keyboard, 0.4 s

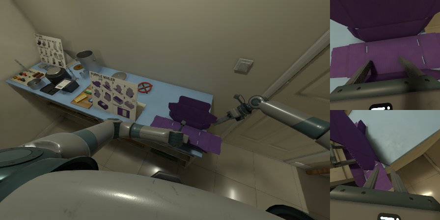R 357 663 371, -49 87 2, 80 44 40, 44. L 100 746 330, 18 86 47, 93 0 -36, 104. Base. Head 12 54. Camera 765, 0 81 59, 100 0 0

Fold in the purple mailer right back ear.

R> d12 f1 w13 k10 e23 j6 x23
